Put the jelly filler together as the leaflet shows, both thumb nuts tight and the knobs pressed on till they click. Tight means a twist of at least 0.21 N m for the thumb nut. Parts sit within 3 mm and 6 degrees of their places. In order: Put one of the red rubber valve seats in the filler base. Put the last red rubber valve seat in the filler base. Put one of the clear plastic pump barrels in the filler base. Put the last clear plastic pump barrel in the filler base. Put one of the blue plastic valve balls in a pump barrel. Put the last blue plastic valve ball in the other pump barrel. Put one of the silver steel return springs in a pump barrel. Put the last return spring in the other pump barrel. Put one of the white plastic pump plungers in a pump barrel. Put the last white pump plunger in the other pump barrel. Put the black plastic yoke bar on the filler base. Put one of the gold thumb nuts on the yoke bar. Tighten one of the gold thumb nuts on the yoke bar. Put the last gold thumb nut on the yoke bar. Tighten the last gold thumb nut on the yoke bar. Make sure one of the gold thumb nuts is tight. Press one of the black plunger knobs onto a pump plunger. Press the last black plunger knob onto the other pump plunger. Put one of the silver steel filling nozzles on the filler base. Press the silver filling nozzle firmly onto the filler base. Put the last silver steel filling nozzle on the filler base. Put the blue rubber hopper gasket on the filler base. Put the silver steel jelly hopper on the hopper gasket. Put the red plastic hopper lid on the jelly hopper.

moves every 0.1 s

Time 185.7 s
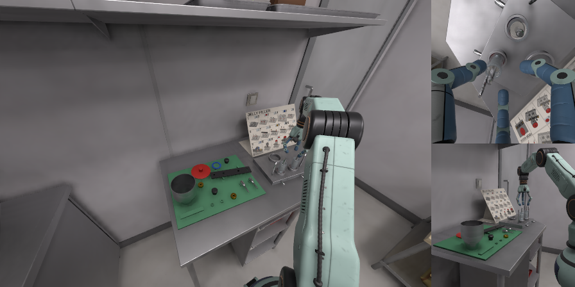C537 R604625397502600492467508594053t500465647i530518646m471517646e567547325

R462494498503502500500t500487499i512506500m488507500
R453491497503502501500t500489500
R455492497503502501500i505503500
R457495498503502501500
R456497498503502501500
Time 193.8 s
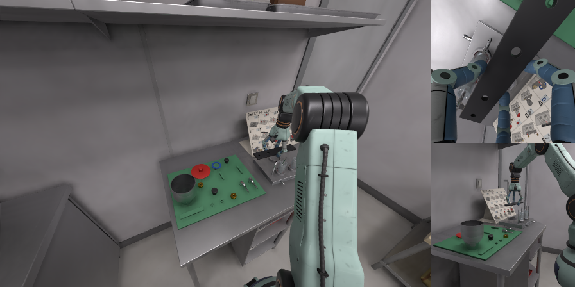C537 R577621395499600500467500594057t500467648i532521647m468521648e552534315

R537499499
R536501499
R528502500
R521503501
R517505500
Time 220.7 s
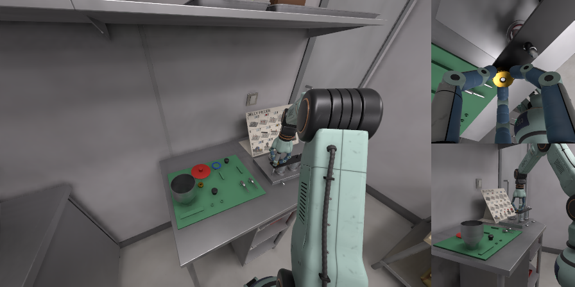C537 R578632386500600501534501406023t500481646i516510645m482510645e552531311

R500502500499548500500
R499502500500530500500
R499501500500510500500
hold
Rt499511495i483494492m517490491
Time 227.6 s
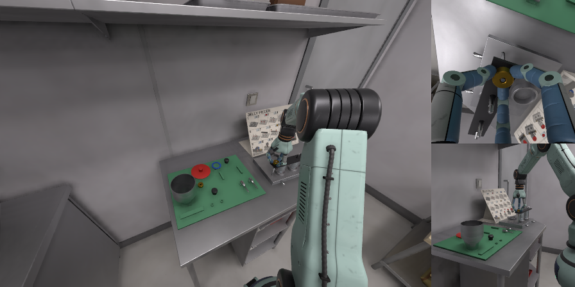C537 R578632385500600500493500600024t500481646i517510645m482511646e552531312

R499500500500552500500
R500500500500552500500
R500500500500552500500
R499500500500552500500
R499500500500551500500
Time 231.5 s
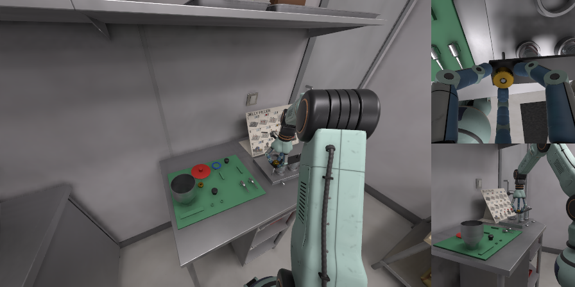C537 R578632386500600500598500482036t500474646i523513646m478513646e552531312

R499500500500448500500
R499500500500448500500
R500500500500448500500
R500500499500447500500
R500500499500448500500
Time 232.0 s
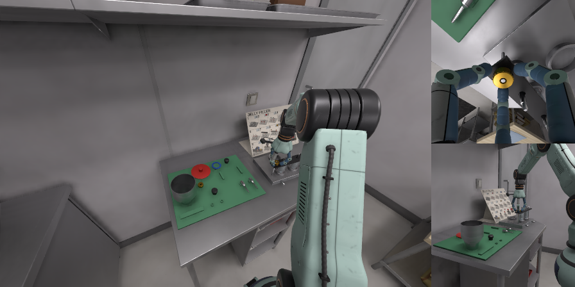C537 R577632385500600500569500572036t500474646i523513646m478513646e552531312

R500500500500449500500
R500500500500448500500
R500500500499448500500
R501500500499449500500
R501500500500448500500
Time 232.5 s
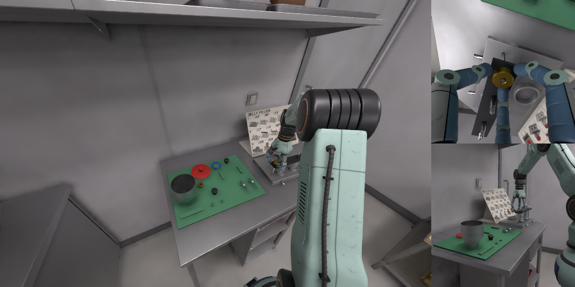C537 R578632385500600500479500598036t500474646i523513646m478513646e552531312

R500500499500448500500
R500500499500448500500
R500500500500448500500
R501500500500448500500
R501500500500448500500
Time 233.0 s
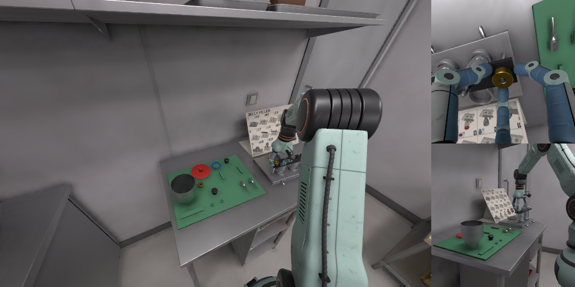C537 R578632385500600500407500536036t500474646i523513646m478513646e552531311

R500500500500449500500
R500500501500448500500
R500500501500448500500
R500500500500448500500
R500500500500448500500
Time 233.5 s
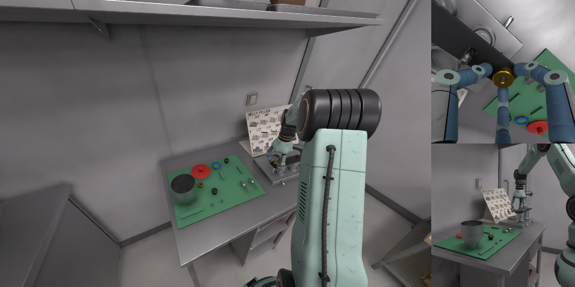C537 R578632385500600500418500443036t500474646i523513646m478513646e552531312

R500500500500451500500
R500500500500469500500
hold
hold
hold
Rt500504500i497498500m504498500
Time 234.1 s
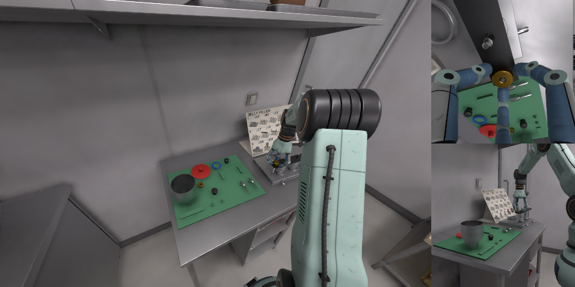C537 R578632385500600500453500412036t500474646i523513646m478513646e552531312

hold
Rm504498500
Rt500504500i497498500m503498500
Rt500499500i500501500m501500500
Rt500504499i495498499m506497498
Rt500507497i491495496m510494495
Rt500505498i494496497m507496496
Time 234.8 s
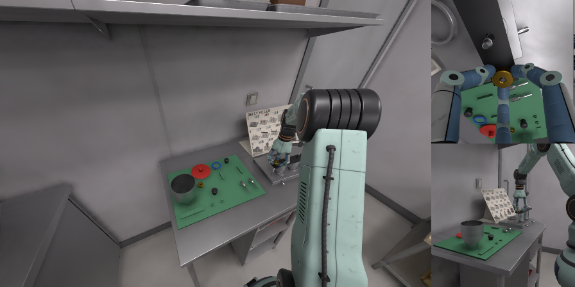C537 R578633385500600500452500412025t500479646i518510646m483510646e552531312

R500500500500511500500i496498498m506497497
R500500500500532500500t500504498i495497498m507496497
R500500500500547500500t500506498i492497497m508494496
R500500499500552500500
R500500499500552500500t500507497i490496495m509493495
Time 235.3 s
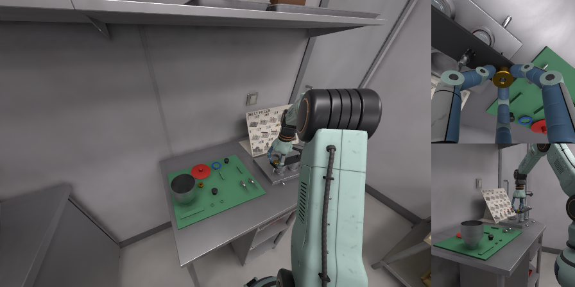C537 R578633385500600500406500465024t500480646i518509645m483510646e552531312

R500500499500552500500t500508496i489496495m511492494
R500500500500552500500t500509496i489495495m512492494
R500499500500552500500
R500499499500552500500t500508497
R500500499500552500500
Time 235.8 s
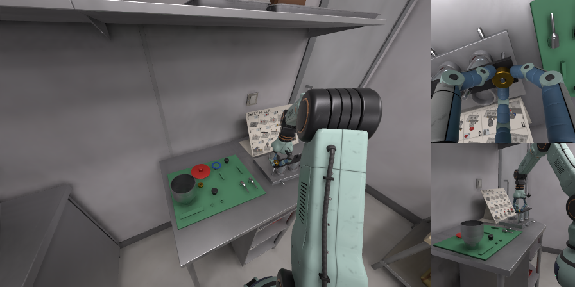C537 R578633385500600500419500558024t500480645i517510645m483510646e552531311

R500500500500552500500
R500500500500552500500
R499499500500552500500
R499499500500552500500
R499499500500553501500
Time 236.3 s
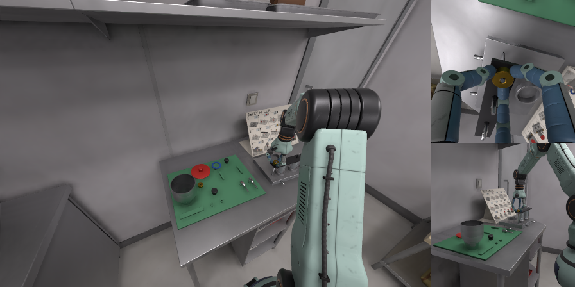C537 R578633385500600500503500600024t500480645i517510645m483510646e552531312

R500499500500553501500
R500500500500552500500
R499500500500552500500i489496495
R499499500500552500500
R499499500500552500500
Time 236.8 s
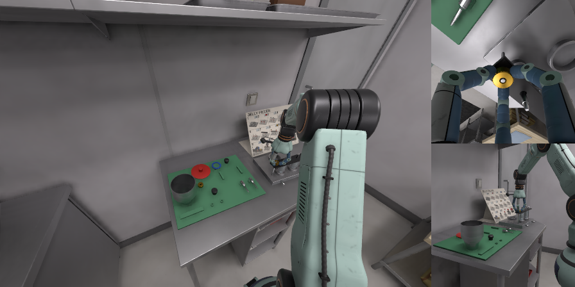C537 R578633385500600500585500553024t500480645i517510645m483510646e552531312

R499499500500552500500
R500499500500552500500
R500499500500552500500
R500499500500553500500
R500499500501552500500
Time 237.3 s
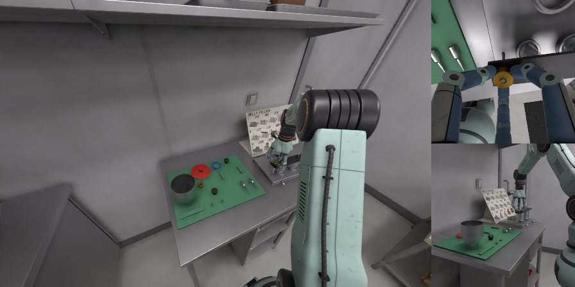C537 R578633385500600500591500459024t500480645i517510645m483511646e552531312

R500499500501552500500
R500499500500552500500
R500499500500553500500
R500499500500552500500i488497495m512491494
R500499500500552500500
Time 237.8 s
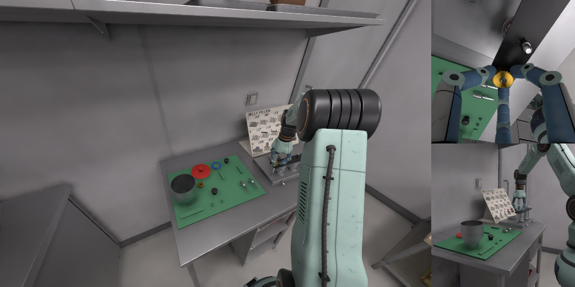C537 R578633385500600500516500401024t500480645i517510645m483511646e552531312

R500499500500540500500
R500499500500520500500
Rt500506497i490497496m510492494
Rt500504498i492499497m508493496
hold
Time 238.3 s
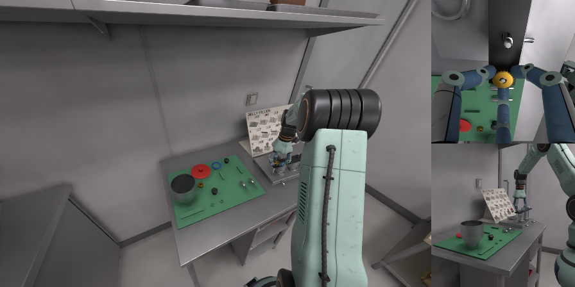C537 R578633385500600500489500401024t500480646i517511645m483510646e552531312

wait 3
R500498500
hold
hold
Rt500504499i495498498m507495497
Rt500501499i498499499m502498499
Rt500499500i501501500m499501500
Rt500497500i503502500m497502500
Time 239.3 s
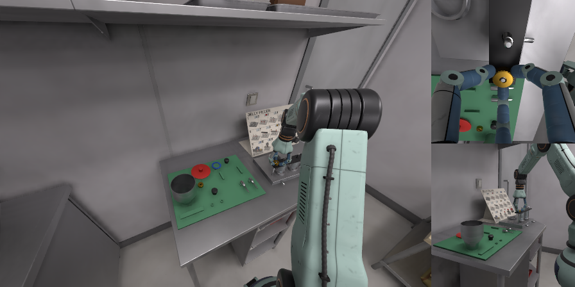C537 R578632385500600500489500401027t500479646i518511646m481511647e552531312

Rt500496500
Rt500497500
R500501500i502501500m497501500
Rt500499501
R500500500500496500500t500499501i502501501m498501500
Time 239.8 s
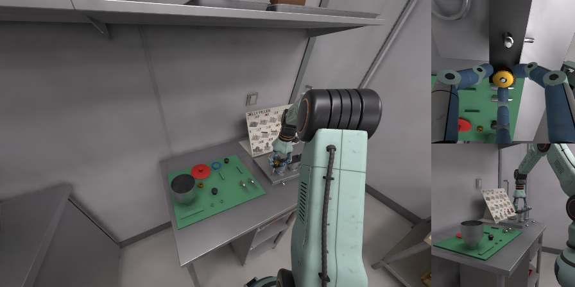C537 R578632385500600500490500401034t500475646i521513646m478513647e552531312

R500500500500478500500t500498501
R500500500500459500500t500499500
R499500500500450500500i501500500
R499500501500449500500
R499500500500448500500
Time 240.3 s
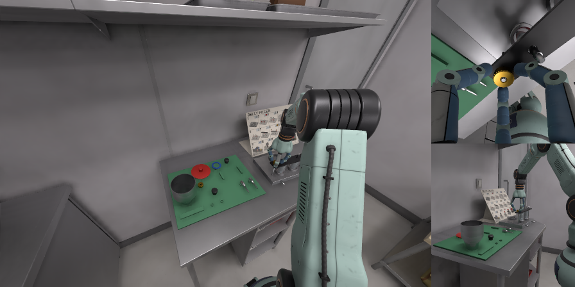C537 R578632386500600500565500424036t500474646i523513646m477513647e552531312

R500500500500447500500
R500500500500448500500
R500500500500448500500
R500500500500448500500
R500500500500448500500
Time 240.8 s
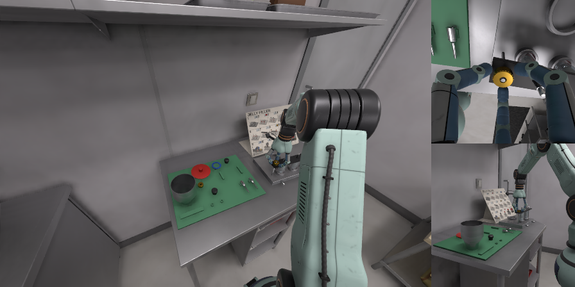C537 R578632386500600500599500511037t500474646i523513646m477513647e552531312

R500500500500449500500
R500500499500448500500
R500500499500447500500
R500500500500448500500
R500500500500448500500
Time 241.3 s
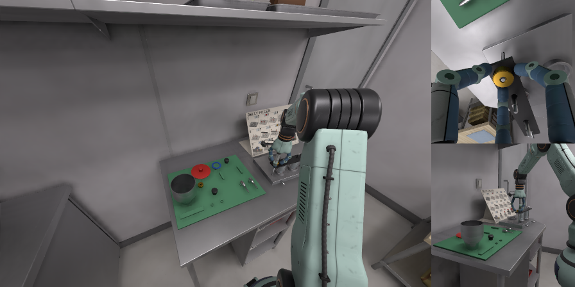C537 R578632385500600500546500589037t500474646i523513646m477513647e552531312

R500500500500448500500
R500500500499448500500
R500500500499447500500
R500500500500448500500
R500500499500448500500
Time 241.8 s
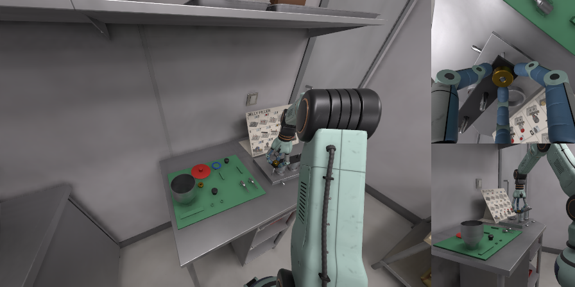C537 R578632385500600500452500588037t500474646i523513646m477513647e552531312

R500500499500448500500
R500500500500447500500
R501500500500448500500
R501500500500448500500
R500500500500448500500
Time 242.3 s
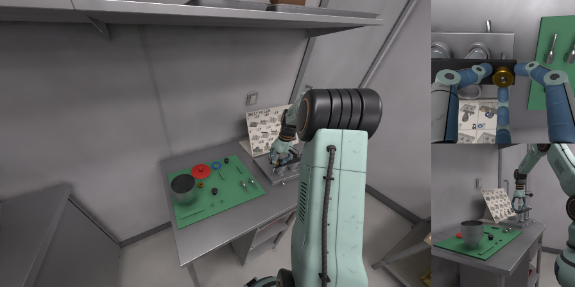C537 R578632385500600500400500507037t500474646i523513646m477513647e552531312

R500500500500448500500
R500500500500449500500
R500500501500448500500
R500500501500448500500
R501500500500451500500
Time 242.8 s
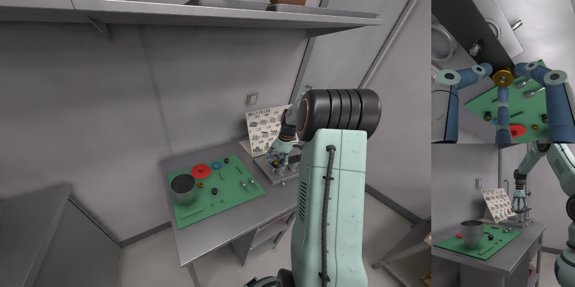C537 R578632385500600500438500422037t500474646i523513646m477513647e552531312

R501500500500469500500
R500500500500490500500
hold
hold
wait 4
R500501500
